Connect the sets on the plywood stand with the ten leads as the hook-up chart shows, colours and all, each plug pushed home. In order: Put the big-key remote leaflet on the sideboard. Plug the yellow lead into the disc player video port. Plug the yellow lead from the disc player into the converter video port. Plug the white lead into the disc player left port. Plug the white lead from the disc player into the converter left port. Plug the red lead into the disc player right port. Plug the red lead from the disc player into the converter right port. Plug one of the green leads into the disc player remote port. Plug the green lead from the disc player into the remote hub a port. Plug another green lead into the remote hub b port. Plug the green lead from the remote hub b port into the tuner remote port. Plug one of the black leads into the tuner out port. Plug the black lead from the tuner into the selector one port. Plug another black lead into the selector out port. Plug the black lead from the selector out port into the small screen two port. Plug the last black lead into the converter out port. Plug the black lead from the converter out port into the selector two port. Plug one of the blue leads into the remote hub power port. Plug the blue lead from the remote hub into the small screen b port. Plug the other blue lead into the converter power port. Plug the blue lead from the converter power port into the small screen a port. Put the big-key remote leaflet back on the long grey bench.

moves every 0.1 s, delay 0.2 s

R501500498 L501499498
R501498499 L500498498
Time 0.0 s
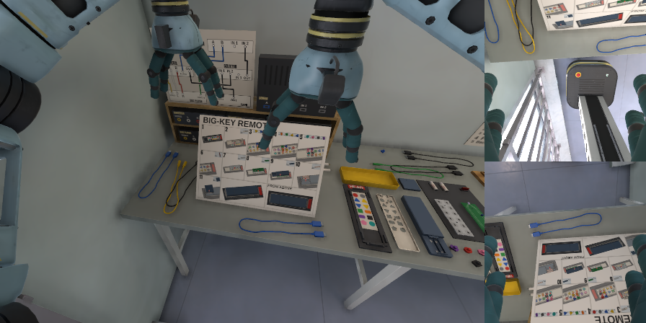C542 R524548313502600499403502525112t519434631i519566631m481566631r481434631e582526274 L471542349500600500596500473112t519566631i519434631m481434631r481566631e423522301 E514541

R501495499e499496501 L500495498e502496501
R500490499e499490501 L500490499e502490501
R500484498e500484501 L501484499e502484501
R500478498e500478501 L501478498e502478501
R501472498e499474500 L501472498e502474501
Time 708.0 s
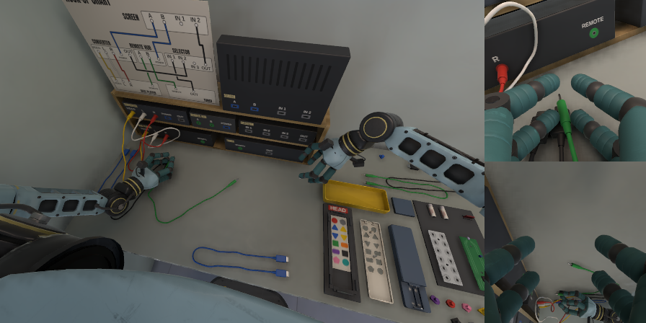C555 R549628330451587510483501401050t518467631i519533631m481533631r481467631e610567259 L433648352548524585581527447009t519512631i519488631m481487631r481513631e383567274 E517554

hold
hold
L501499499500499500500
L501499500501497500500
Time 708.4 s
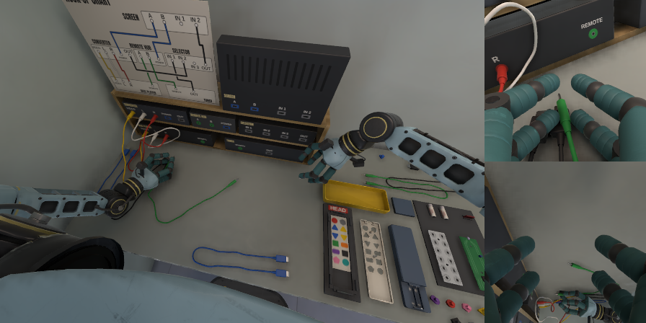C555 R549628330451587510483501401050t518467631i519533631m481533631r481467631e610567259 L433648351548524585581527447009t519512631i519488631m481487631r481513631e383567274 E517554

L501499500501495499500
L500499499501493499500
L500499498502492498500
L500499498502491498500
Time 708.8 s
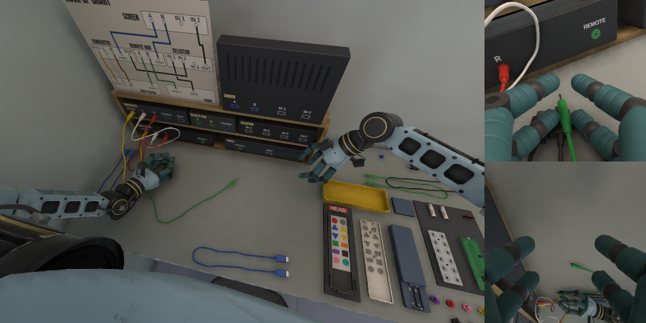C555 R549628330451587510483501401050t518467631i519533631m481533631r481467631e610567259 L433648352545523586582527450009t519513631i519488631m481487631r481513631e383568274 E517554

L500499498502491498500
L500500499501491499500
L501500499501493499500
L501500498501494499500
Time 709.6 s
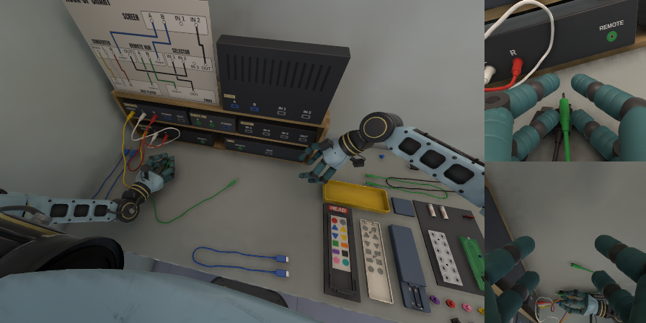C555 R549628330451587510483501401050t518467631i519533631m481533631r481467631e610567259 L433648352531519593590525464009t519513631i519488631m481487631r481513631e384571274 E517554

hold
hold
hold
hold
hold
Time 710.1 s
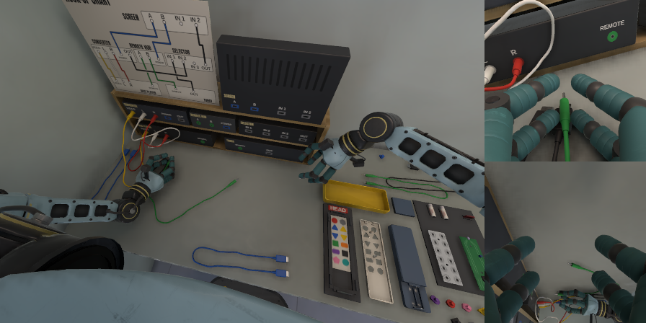C555 R549628330451587510483501401050t518467631i519533631m481533631r481467631e610567259 L433648352531519593590525464009t519513631i519488631m481487631r481513631e384571274 E517554

hold
hold
hold
hold
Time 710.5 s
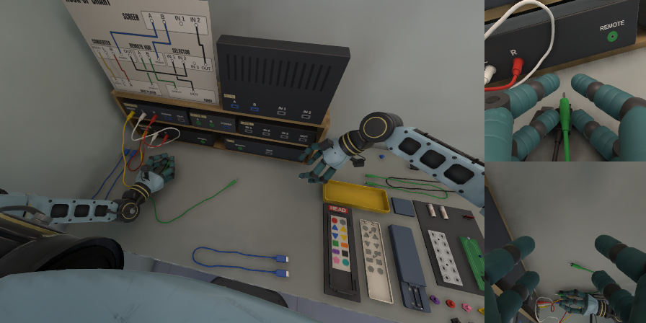C555 R549628330451587510483501401050t518467631i519533631m481533631r481467631e610567259 L433648352531519593590525464009t519513631i519488631m481487631r481513631e384571274 E517554

hold
hold
hold
hold
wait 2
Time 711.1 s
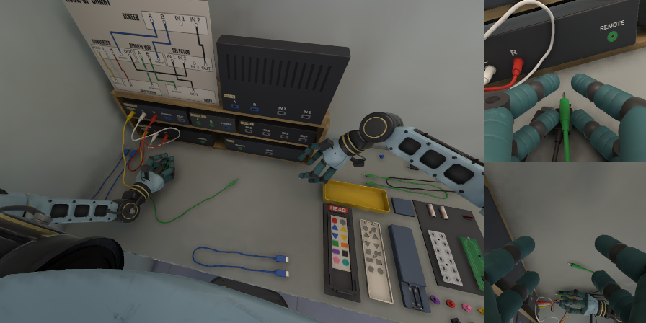C555 R549628330451587510483501401050t518467631i519533631m481533631r481467631e610567259 L433648352531519593590525464009t519513631i519488631m481487631r481513631e384571274 E517554

hold
hold
hold
hold
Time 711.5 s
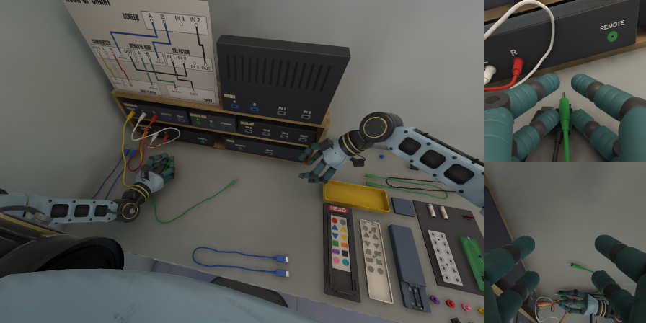C555 R549628330451587510483501401050t518467631i519533631m481533631r481467631e610567259 L433648352531519593590525464009t519513631i519488631m481487631r481513631e384571274 E517554

hold
hold
hold
hold
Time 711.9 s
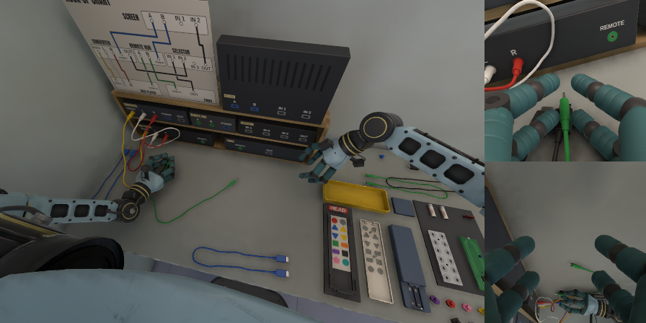C555 R549628330451587510483501401050t518467631i519533631m481533631r481467631e610567259 L433648352531519593590525464009t519513631i519488631m481487631r481513631e384571274 E517554

hold
hold
hold
hold
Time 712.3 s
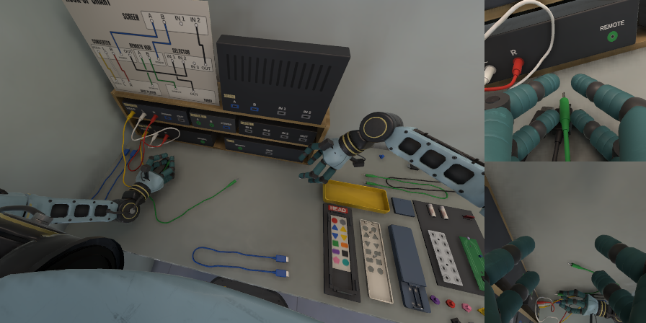C555 R549628330451587510483501401050t518467631i519533631m481533631r481467631e610567259 L433648352531519593590525464009t519513631i519488631m481487631r481513631e384571274 E517554

hold
hold
hold
hold
hold
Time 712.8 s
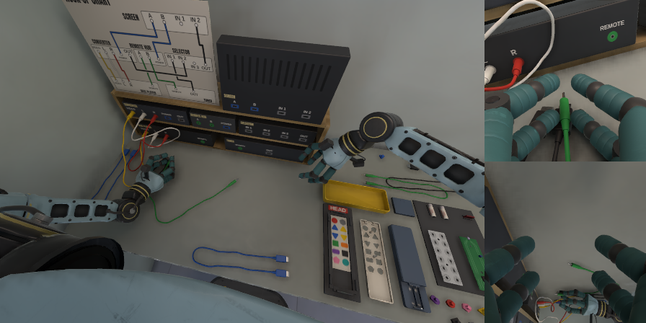C555 R549628330451587510483501401050t518467631i519533631m481533631r481467631e610567259 L433648352531519593590525464009t519513631i519488631m481487631r481513631e384571274 E517554

hold
hold
hold
hold
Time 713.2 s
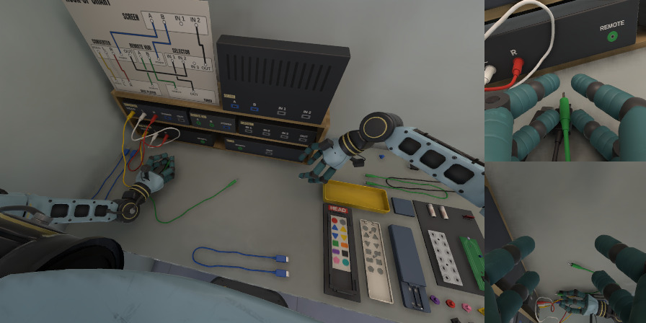C555 R549628330451587510483501401050t518467631i519533631m481533631r481467631e610567259 L433648352531519593590525464009t519513631i519488631m481487631r481513631e384571274 E517554

hold
hold
hold
hold
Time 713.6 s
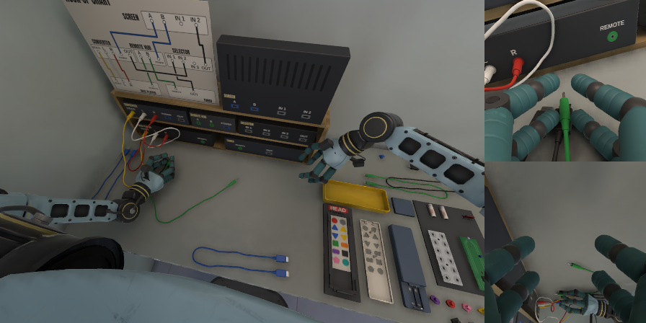C555 R549628330451587510483501401050t518467631i519533631m481533631r481467631e610567259 L433648352531519593590525464009t519513631i519488631m481487631r481513631e384571274 E517554

hold
Lt500495500i500505500m500504500r500496500
hold
Lt500495500i500505500m500504500r500496500
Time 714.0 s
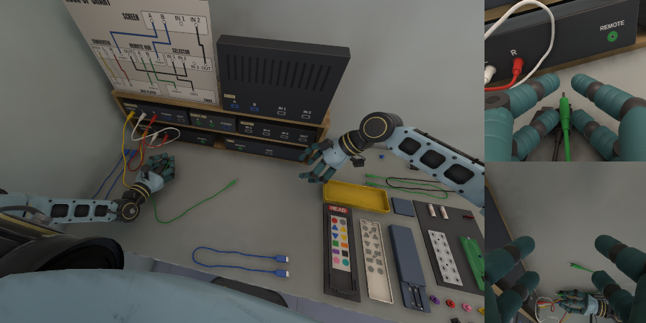C555 R549628330451587510483501401050t518467631i519533631m481533631r481467631e610567259 L433648352531519593590525464009t519512631i519488631m481487631r481513631e384571274 E517554

Lt500495500i500505500m500499500r500501500
Lt500498499i500504498m500505498r500495498
Lt500495497i500509495m500511495r500489495
Lt500492495i500514492m500516493r500484493
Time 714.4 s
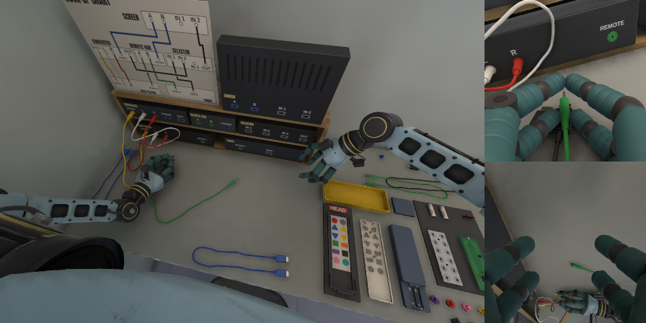C555 R549628330451587510483501401050t518467631i519533631m481533631r481467631e610567259 L433648352531519593590525464000t519506631i519493632m481488631r481512632e384571274 E517554

Li500514492m500516492r500484492
Lt500492496i500513493
Lm500516493
hold
hold
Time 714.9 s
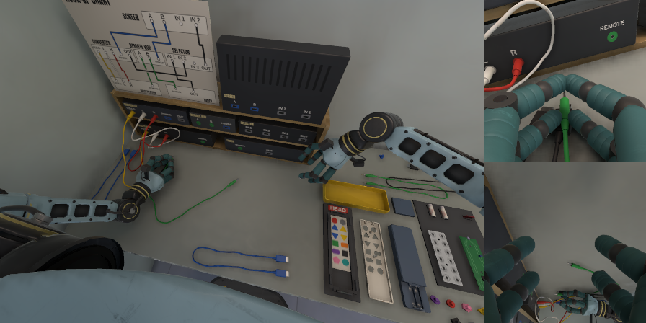C555 R549628330451587510483501401050t518467631i519533631m481533631r481467631e610567259 L433648352531519593590525464000t519506630i519495630m481490631r481510631e384571274 E517554

L501495499
L501490499
L501486499500499500500
L503485499
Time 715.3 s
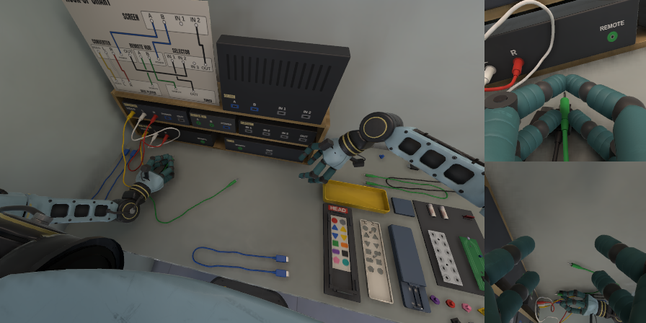C555 R549628330451587510483501401050t518467631i519533631m481533631r481467631e610567259 L433648352531519593590525464000t519506630i519495630m481490631r481510630e384571274 E517554

L506487500499498500500
L510490501499497500500
L515492502499496500500
L520494503499496500500
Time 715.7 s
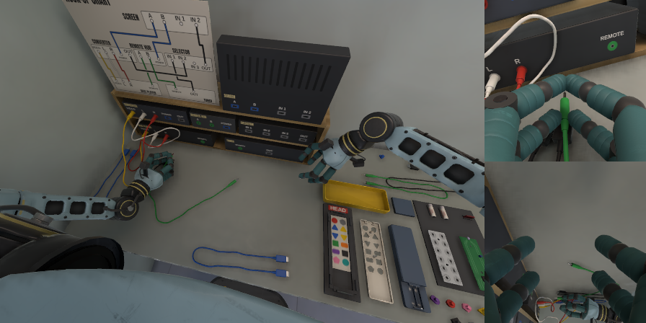C555 R549628330451587510483501401050t518467631i519533631m481533631r481467631e610567259 L434644352530520593591525465000t519506630i519495630m481490631r481510630e383568274 E517554

L525494503499496500500
L527494504499496500500
L529494506499496500500
L530495508499496500500r500485493
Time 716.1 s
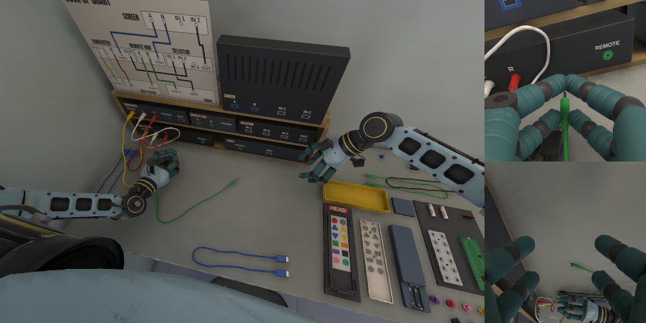C555 R549628330451587510483501401050t518467631i519533631m481533631r481467631e610567259 L439642353526521594592524469000t519506630i519495630m481490631r481510630e384570274 E517554

L530496508499496500500
L529497509499497500500
L526498510499497500500
L523500511499497500500
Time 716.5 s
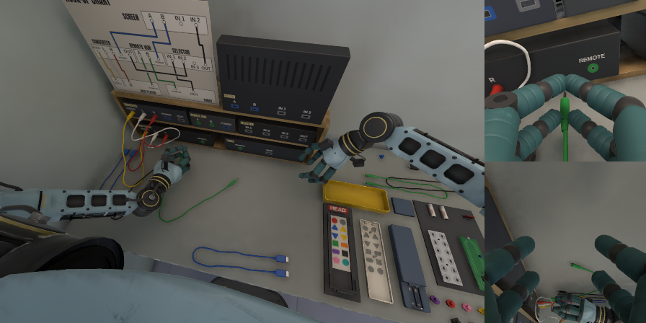C555 R549628330451587510483501401050t518467631i519533631m481533631r481467631e610567259 L449640356521522595593524474000t519506630i519495630m481490631r481510630e387577276 E517554

L521500512
L519501513
L516500512
L512501510
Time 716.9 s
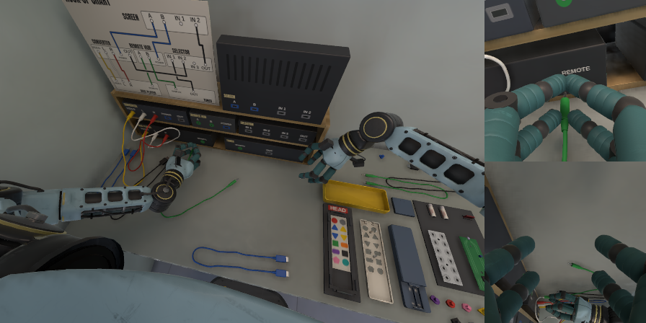C555 R549628330451587510483501401050t518467631i519533631m481533631r481467631e609567259 L456641360518523596594524476000t519506630i519495630m481490631r481510630e390582277 E517554

L507500507
L504500503
hold
hold
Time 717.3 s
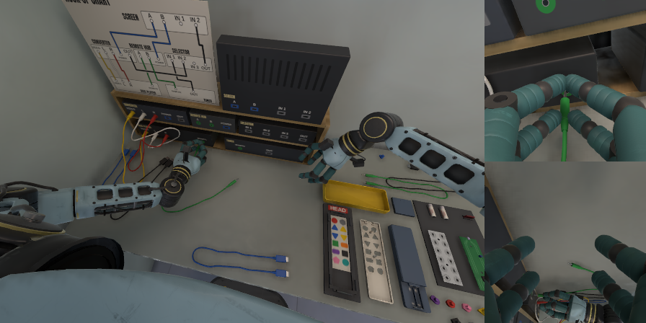C555 R548628330451587510483501401050t518467631i519533631m481533631r481467631e609567259 L460641364518523596594524477000t519506630i519495630m481490631r481510630e393586279 E517554

hold
L500500499
L500501500500499499500
L501502500501499499500
L502503500
L502503499501499500500
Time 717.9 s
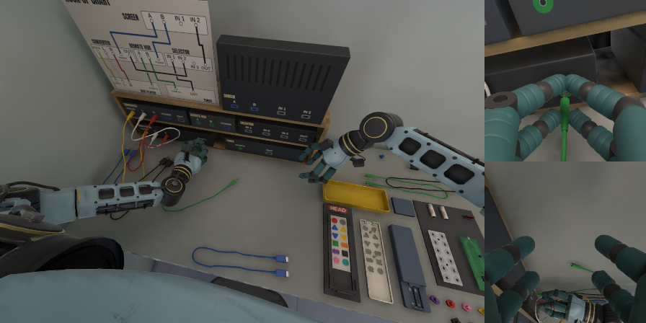C555 R549628330451587510483501401050t518467631i519533631m481533631r481467631e609567259 L460641364518523596594523477000t519506630i519495630m481490631r481510630e394586279 E517554

L502503499501499500500
hold
hold
hold
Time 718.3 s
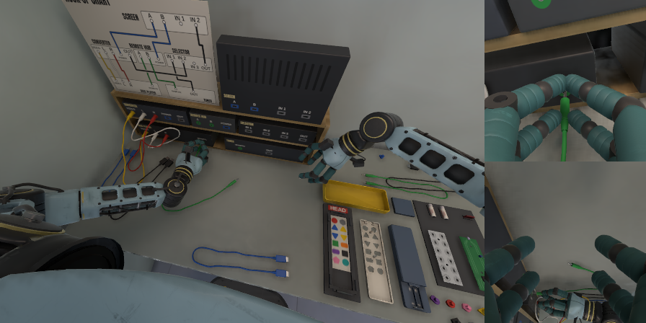C555 R548628330451587510483501401050t518467631i519533631m481533631r481467631e609567259 L461642364517522596595523478000t519506630i519495630m481490631r481510630e395588279 E517554

hold
L499499499
L498500500
hold
hold
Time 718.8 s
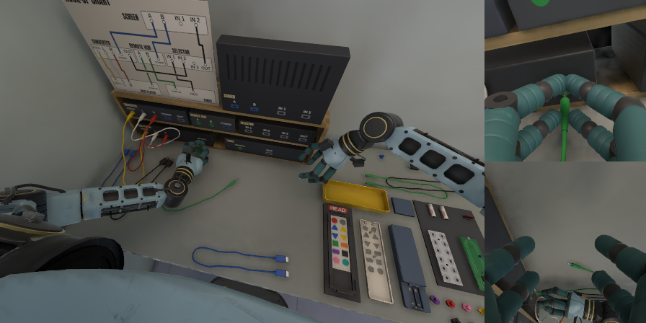C555 R548628330451587510483501401050t518467631i519533631m481533631r481467631e609567259 L461643364517522596595523478000t519506630i519495630m481490631r481510630e395588279 E517554

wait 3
L501499499
hold
L501499500
L501499501
L501499502
L501499502
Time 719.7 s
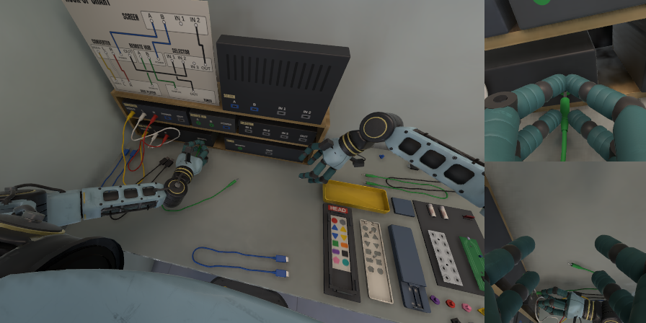C555 R548628330451587510483501401050t518467631i519533631m481533631r481467631e609567259 L461643365517522596595523478000t519506630i519495630m481490631r481510630e395588279 E517554

L501499502
hold
L501499502
L501499502
